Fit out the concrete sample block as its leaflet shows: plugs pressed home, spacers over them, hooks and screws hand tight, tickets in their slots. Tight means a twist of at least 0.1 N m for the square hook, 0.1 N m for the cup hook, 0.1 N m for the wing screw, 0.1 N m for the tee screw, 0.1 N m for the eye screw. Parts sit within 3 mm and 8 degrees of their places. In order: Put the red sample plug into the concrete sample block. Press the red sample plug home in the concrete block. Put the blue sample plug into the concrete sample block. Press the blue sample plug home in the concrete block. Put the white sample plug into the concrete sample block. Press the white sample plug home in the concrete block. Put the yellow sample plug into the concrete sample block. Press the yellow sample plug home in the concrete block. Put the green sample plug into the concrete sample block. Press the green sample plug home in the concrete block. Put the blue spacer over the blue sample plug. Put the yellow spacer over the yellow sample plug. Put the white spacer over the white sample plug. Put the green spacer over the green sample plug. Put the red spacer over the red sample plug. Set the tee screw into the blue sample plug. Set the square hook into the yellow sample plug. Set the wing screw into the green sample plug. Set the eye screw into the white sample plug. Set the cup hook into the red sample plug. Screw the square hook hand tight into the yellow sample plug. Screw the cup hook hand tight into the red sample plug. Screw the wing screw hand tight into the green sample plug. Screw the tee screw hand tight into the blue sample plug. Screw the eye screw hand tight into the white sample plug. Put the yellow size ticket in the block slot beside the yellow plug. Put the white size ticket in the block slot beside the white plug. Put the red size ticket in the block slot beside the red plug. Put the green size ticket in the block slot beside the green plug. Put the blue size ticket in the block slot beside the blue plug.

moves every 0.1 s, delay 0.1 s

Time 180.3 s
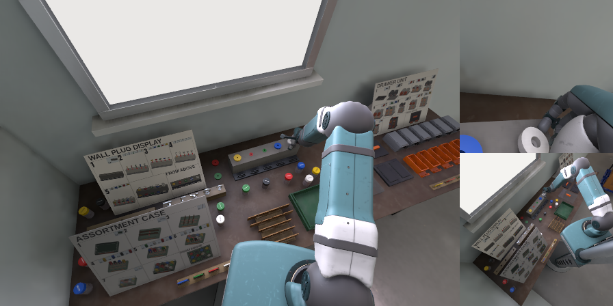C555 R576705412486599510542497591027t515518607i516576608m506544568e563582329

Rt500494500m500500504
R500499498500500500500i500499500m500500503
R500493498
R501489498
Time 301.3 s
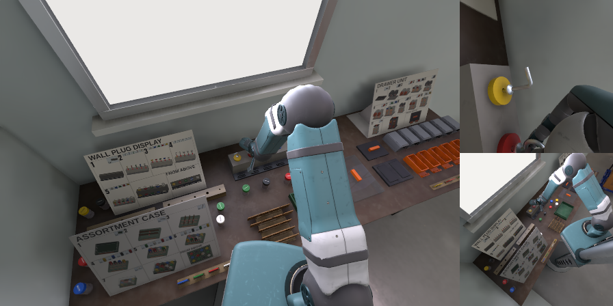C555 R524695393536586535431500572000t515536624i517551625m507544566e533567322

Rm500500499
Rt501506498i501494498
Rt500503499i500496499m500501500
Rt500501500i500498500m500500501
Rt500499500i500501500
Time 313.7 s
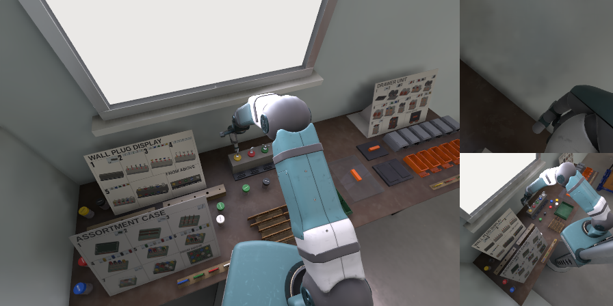C555 R503694401507597475476526594033t515513625i515580625m506543574e527575326

hold
hold
hold
R496501499500499500500
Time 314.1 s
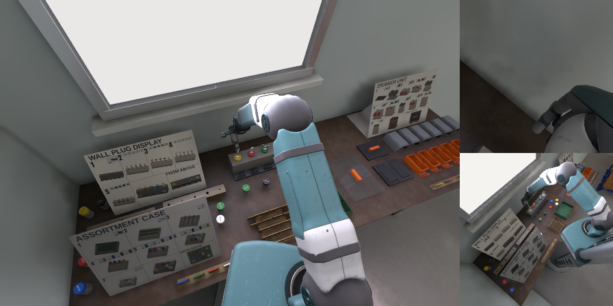C555 R504694401506597475476526594033t515513625i515580625m506543574e527575326

R493504497
R494508493500498500500
R496511490
R498511492
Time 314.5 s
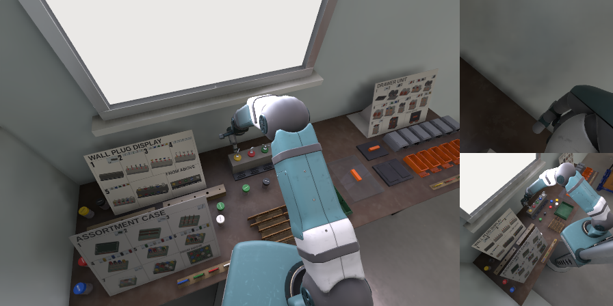C555 R502697399507597475474526593033t515513625i515580625m506543574e525576326

R499511495
R500509498
R500506500
R500505500
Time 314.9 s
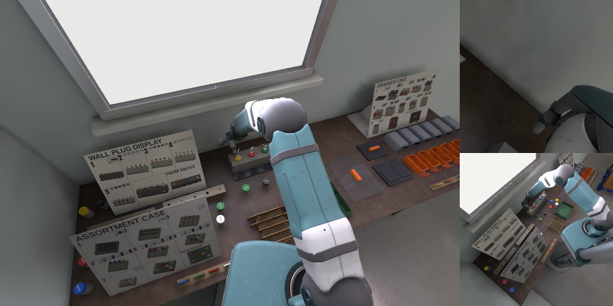C555 R501701398507597475474526593034t515513625i515580625m506543574e525578327

R500506499
hold
R500505498t500502499
R500502498t500503499
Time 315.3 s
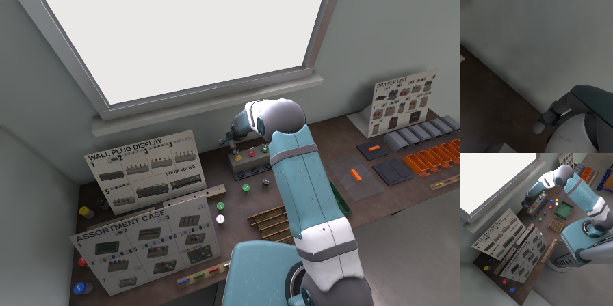C555 R501701398507597475474526593035t515511625i515580625m506543574e525579327

R500497498
R500488499
R499480499501499500500
R501476496503496499500t500499501
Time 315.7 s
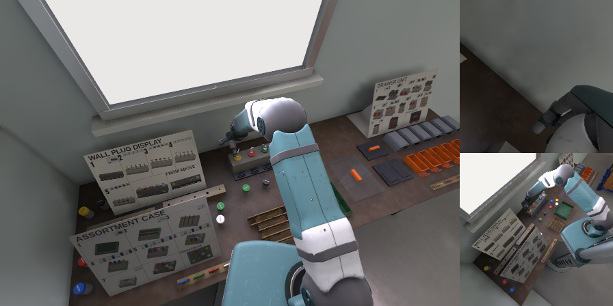C555 R501698397507597475474526593032t515514624i515580625m506543574e525575325

R504477493506492498500
R507482487511488497500
R509489481515485496500
R510493480516484495500
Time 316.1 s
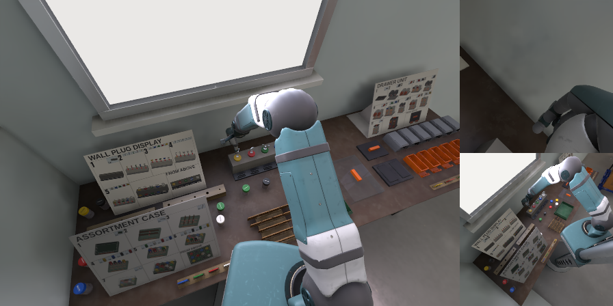C555 R503689393513599489462515591033t515513625i515580625m506543574e527564319

R510495482515485494500
R509497486511489495500
R507498491507493496500
R504498496504497498500
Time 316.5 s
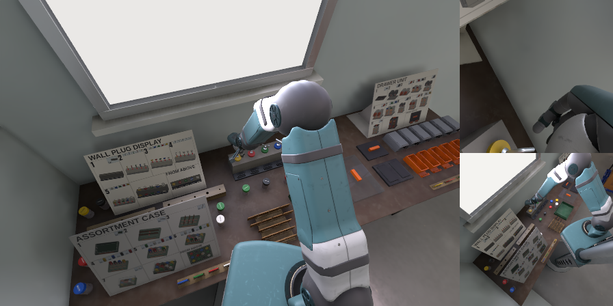C555 R508687387521597512445501584033t515513625i515580625m506543574e528559315

hold
hold
hold
R497501505495504502500
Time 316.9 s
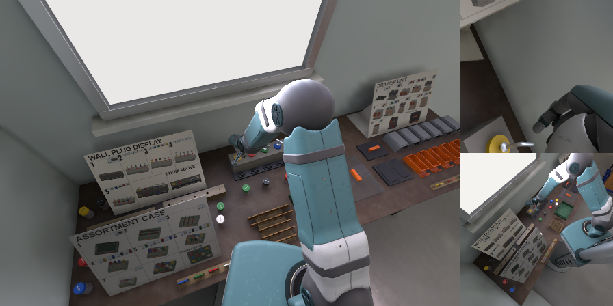C555 R508687387521597515444500583033t515513625i515580625m506543574e528559315

R494502511491508504500
R491503517487512505500
R489503520484515506500
R488504521483517506500
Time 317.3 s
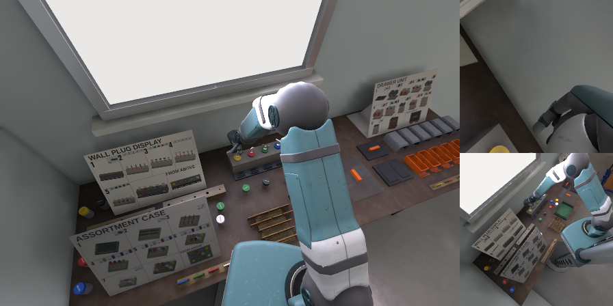C555 R504688393515599493458512590033t515513625i515580625m506543574e527563319

R489506519485517505500
R494514512490512503500
R498523506495506501500
R500525502
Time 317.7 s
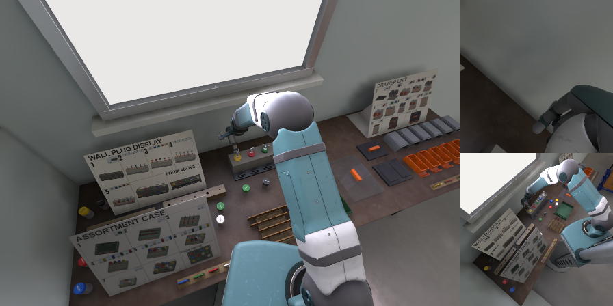C555 R501694398507597475474526593033t515513625i515580625m506543574e525574325

R500522501
R501515500
R501509499
R501505500
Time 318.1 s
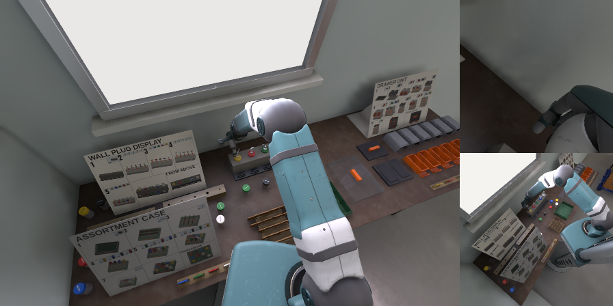C555 R501701398507597475474526593034t515513625i515580625m506543574e525578327

R501506499
hold
hold
R499499499
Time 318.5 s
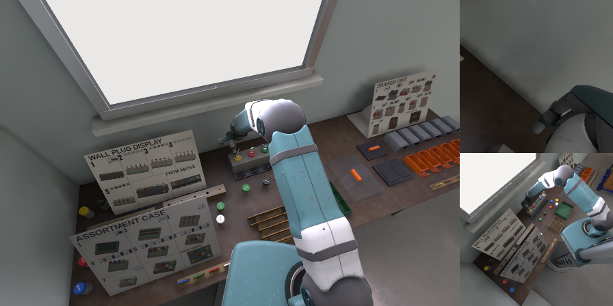C555 R501701398507596475475526593035t516512625i515580625m506543574e525579327

R497491499t499502499
R496480501
R498474502
R503482505
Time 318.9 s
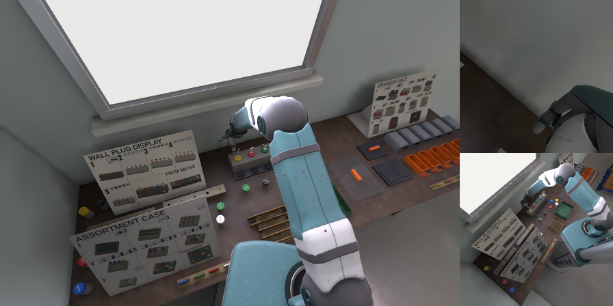C555 R500694399507597475474526593033t515514624i515580625m506543574e525574325

R507494508500501500500t500499501
R511501507500502500500
R514501504500503500500
R516500499500503500500
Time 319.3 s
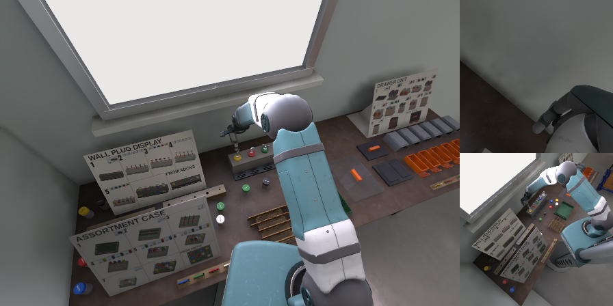C555 R505693401506597475477526594033t516513625i515580625m506543574e527574325

R515500494500502500500
R512500489500501500500
R508500486
R502500484
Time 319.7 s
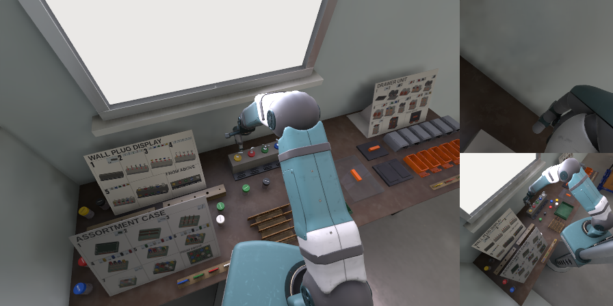C555 R509693397506597475479526594033t515513625i515580625m506543574e529571324

R496500485500499500500
R490500489500497500500
R486500493500497500500
R484499498499497500500
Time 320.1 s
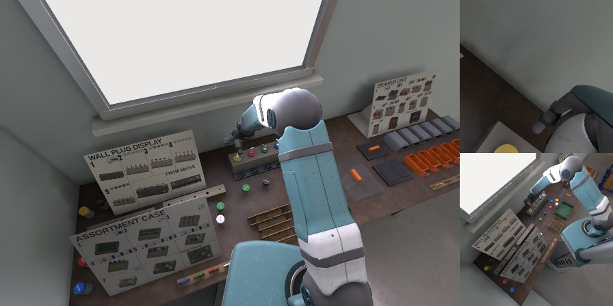C555 R506693392506597475476525594033t515513625i515580625m506543574e527568322

R484499503499497500500
R486500508500498500500
R489500511
R496499514
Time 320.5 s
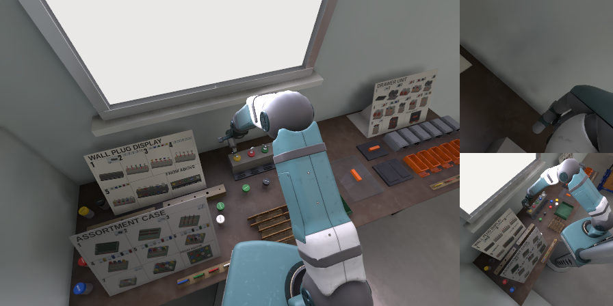C555 R500693395507597475473526593035t515512625i515580625m506543574e525571323

R503500516500501500500t501502499
R509501514500502500500
R512500510500503500500
R514500504500503500500
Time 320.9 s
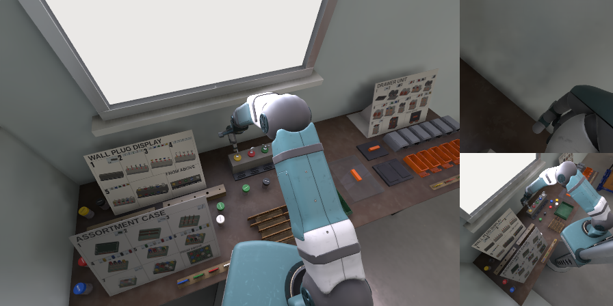C555 R503693401507596475476526593033t515514624i515580625m506543574e526574325

R516501499501503500500
R515501494501502500500
R512501490500502500500t500500501
R508500487
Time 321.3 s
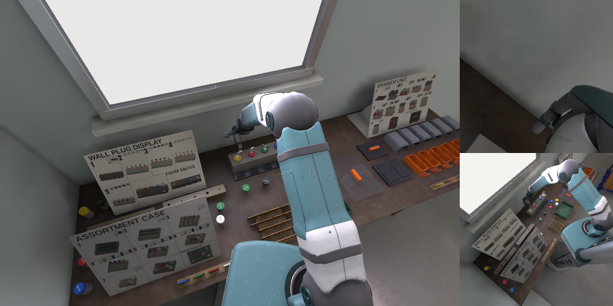C555 R509693398505597475479526594033t515514624i515580625m506543574e529572325

R504501486500500500500
R497501487500498500500
R491500489500497500500
R487500492500497500500
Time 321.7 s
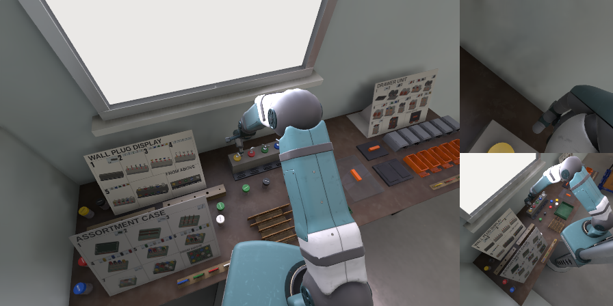C555 R508693393506597475477525594033t515514625i515580625m506543574e528569323

R485501496499497500500
R484502502499497500500
R485502508500498500500
R489501512
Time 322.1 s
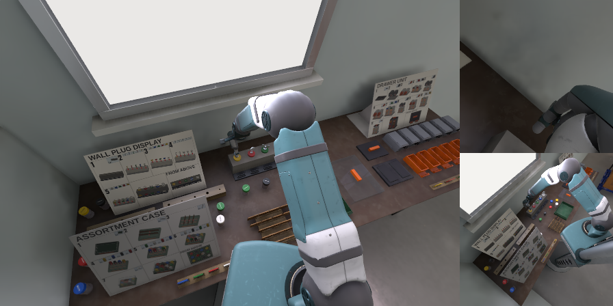C555 R502694394507597475474526593033t515514625i515580625m506543574e525571323

R494499514
R501499514
R506500513500502500500
R511501509500503500500
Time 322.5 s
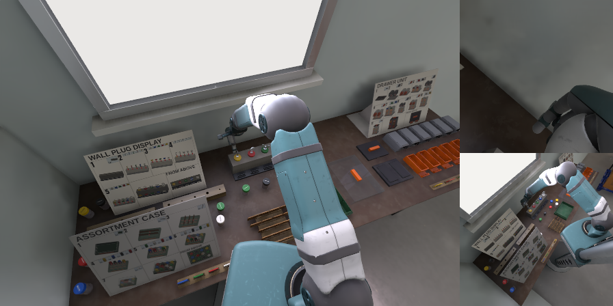C555 R501694400507597475475526593033t515514625i515580625m506543574e525575325

R515501505500503500500
R516500501501503500500
R515500496
R512500491500502500500
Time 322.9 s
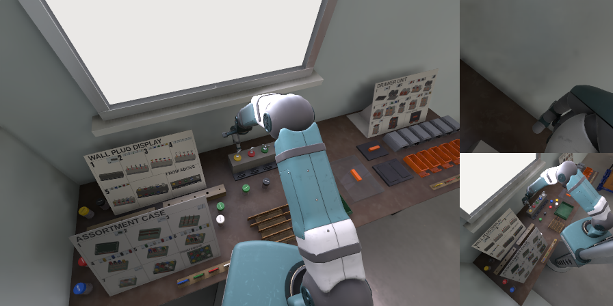C555 R507694400506597475478526594033t515514625i515580625m506543574e528574326

R509500487
R503500485500500500500
R497500486500499500500
R492500488500498500500
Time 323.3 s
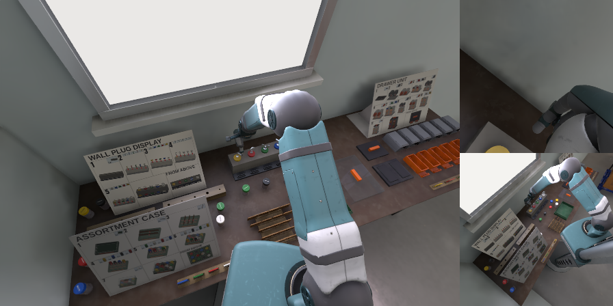C555 R509694394505597475479525594033t515514625i515580625m506543574e529570324

R488500491500497500500
R485500495499496500500
R484501500499497500500
R486501506500498500500
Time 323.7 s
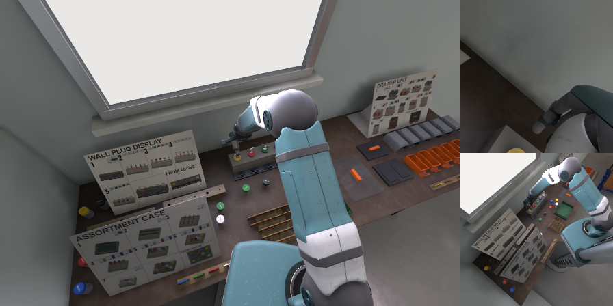C555 R503695392507597475475526593033t515514625i515580625m506543574e526570323

R489500510
R494500512
R499501514
R506501514500501500500
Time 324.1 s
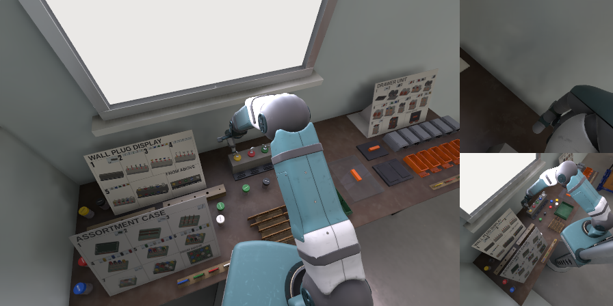C555 R500695397507597475474526593033t515514625i515580625m506543574e525574325

R510501512500502500500
R509500508500502500500
R507500504500502500500
R505499502
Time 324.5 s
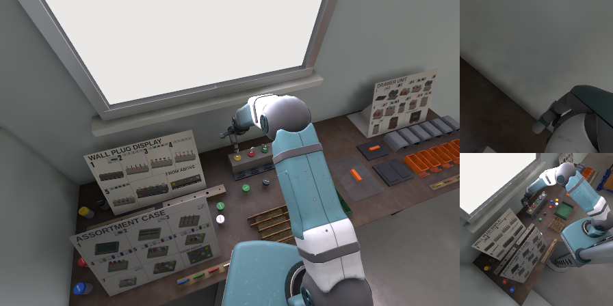C555 R504695401506596475476526594033t515514625i515580625m506543574e526576326

R503499500
R499500499
R494502497500499500500
R492506494500498500500
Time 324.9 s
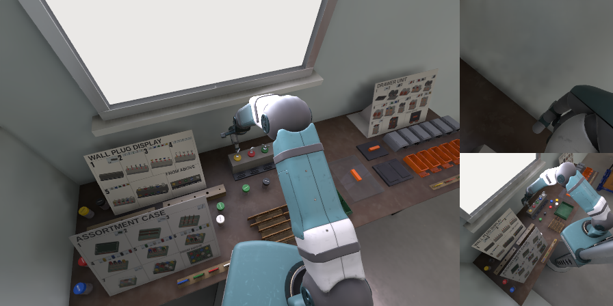C555 R503695400506597475476526594033t515514625i515580625m506543574e526576326

R493510491
R496512493500499500500
R498512497
R500510499
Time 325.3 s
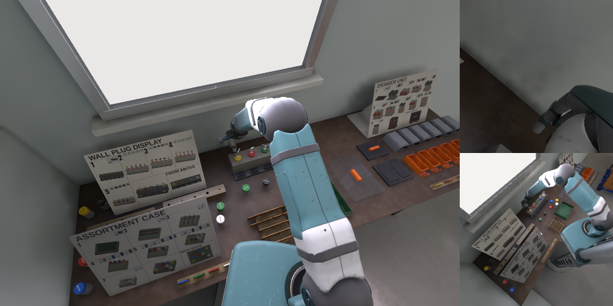C555 R501700398507597475474526593033t515514625i515580625m506543574e525578327

R500507500
R500505499
R500506499
Rt500501499
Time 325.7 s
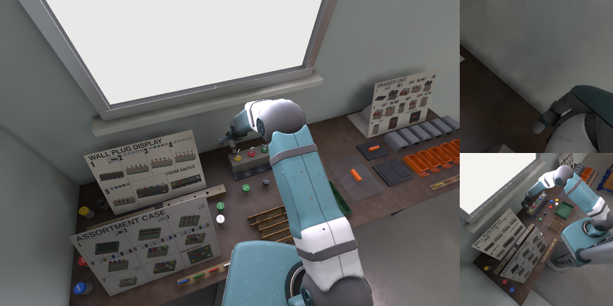C555 R501701399507596475474526593035t515512625i515580625m506543574e524579328

R501506498
Rt500503500
hold
hold
R501502498t500504500
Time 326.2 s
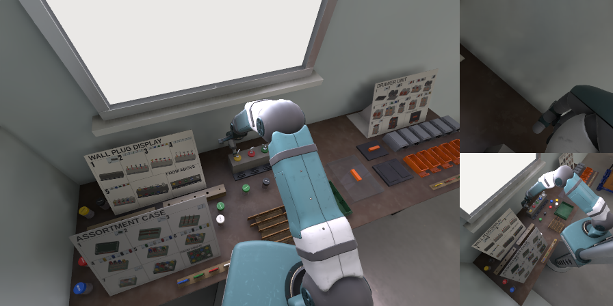C555 R501701398507596474475527593035t515512624i515580625m506543574e525579328

R501497498
R499487498t499503500
R499478498502499500500t499500500
R502475494506496500500t500499500
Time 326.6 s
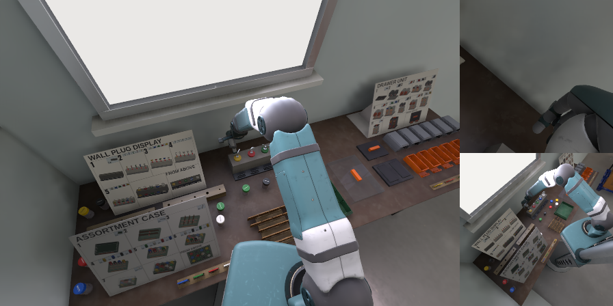C555 R501696397507597475474526593031t515515624i515580625m506543574e525575325

R507478488510492499500t500498500
R512483481514489498500
R516489476517488497500
R514493478515490497500
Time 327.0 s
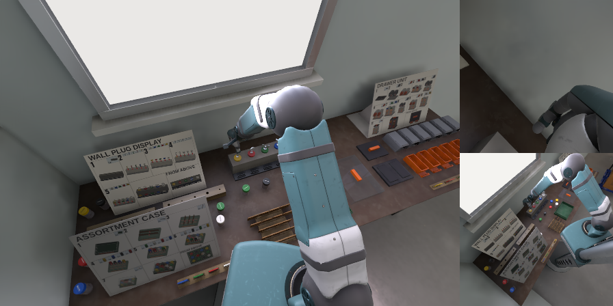C555 R506689391512599497461507592033t515514624i515580625m506543574e528562318

R509495485510493497500
R504498493505496498500
hold
hold
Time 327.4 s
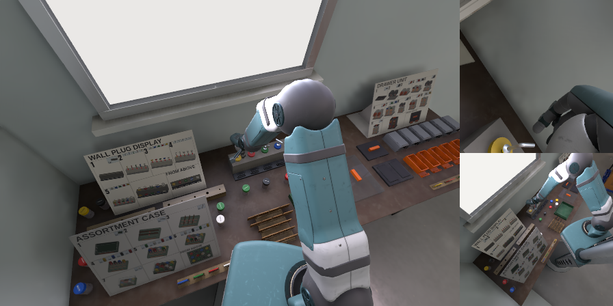C555 R508687387515599508454500589033t515513624i515580625m506543574e528559316

hold
R495501509494504502500
R490502517488508503500
R486503524483511503500
R485505526481514503500
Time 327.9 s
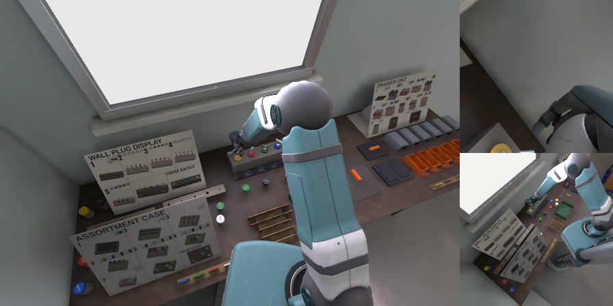C555 R505688391512599495461510592033t515513624i515580625m506543574e527564319

R489514519486511502500
R494523510492507501500
R498526504
R501523501
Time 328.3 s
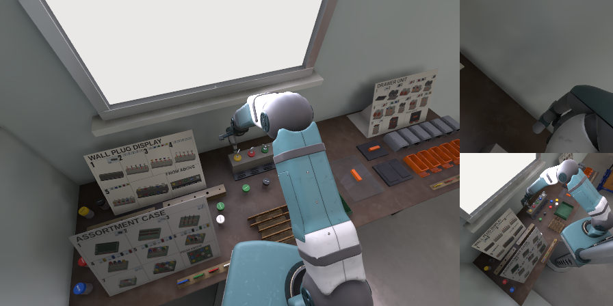C555 R501695398507596475474526593033t515513624i515580625m506543574e525575326

R501515499
R501508499
R501505500
R501504500
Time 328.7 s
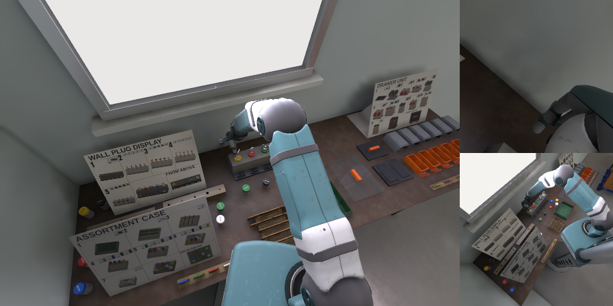C555 R501701398507597475474526593034t515513624i515580625m506543574e525578327

hold
R500504499
hold
Rt500502501
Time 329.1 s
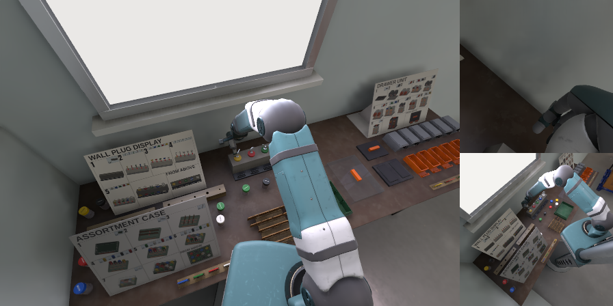C555 R501701398507597475474526593035t515512624i515580625m506543574e525579327

R501503499
R499496499t500503501
R498488500t499503500
R498479502t499501500
R500475503t500499499
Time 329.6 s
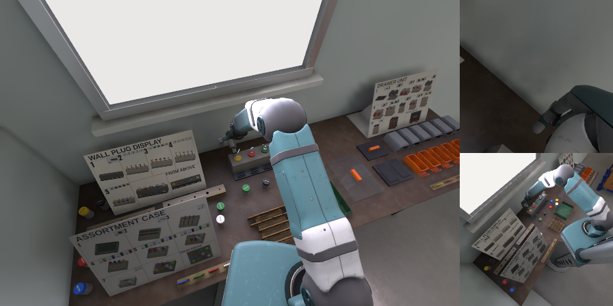C555 R501698398507597475474526593032t515515625i515580625m506543574e525575325

R504483505500501500500
R508493506500502500500
R512499505500502500500
R515500501500503500500
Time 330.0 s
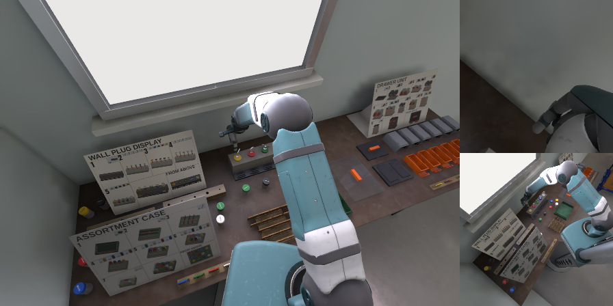C555 R503692400506597475476526594033t515513624i515580625m506543574e527573325

R516501496
R514502491500502500500
R510502487
R504501486t498499501
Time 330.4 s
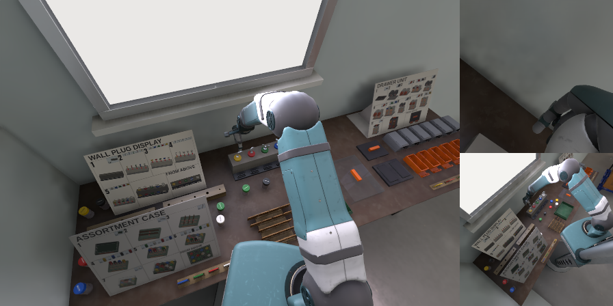C555 R509692398505597475479526594033t516514624i515580625m506543574e529571324

R497500486500499500500t499499500
R492500487500498500500
R488500490500497500500
R485500494500497500500
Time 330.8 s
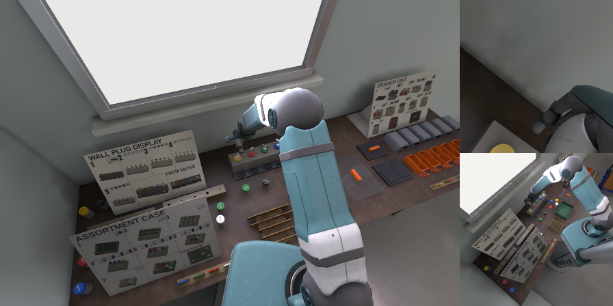C555 R507693392506597475477525594034t515513624i515580625m506543574e528568322

R484500499500497500500
R485500504499497500500
R488500509
R492500513
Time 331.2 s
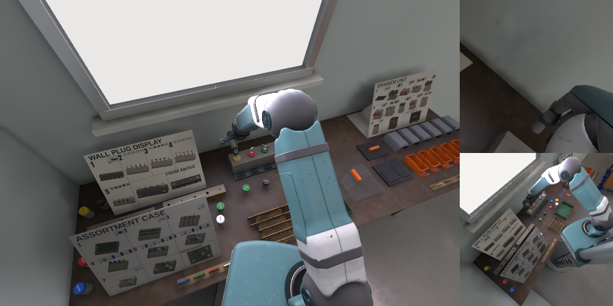C555 R501692393507597475473526593034t515513624i515580625m506543574e525570323

R498500515
R504499514501501500500
R510500511501502500500
R513500508500503500500
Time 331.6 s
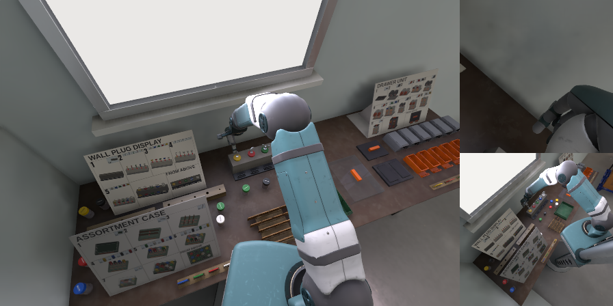C555 R501692399507597475474526593034t515513624i515580625m506543574e526573325

R515501504500503500500
R516501499500503500500
R514500493500502500500
R512499489500502500500
